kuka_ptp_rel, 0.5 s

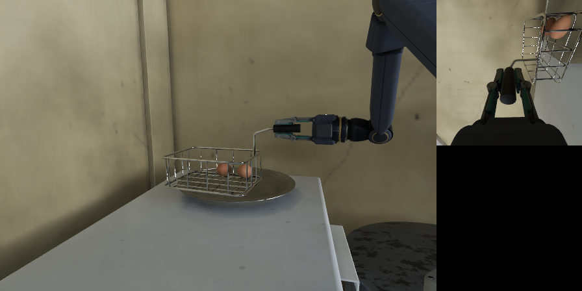R joints 23 44 -18 108 110 92 -57, 619 -100 243, 78 62 0, -1 1 -100, 21. Camera 43 398 326, 87 -46 -16, -47 -88 -3

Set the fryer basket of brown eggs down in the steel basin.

PTP_REL {A1 1.61, A2 4.11, A3 -1.35, A4 -9.17, A5 4.07, A6 -2.44, A7 5.55}
GRIP(11.8)
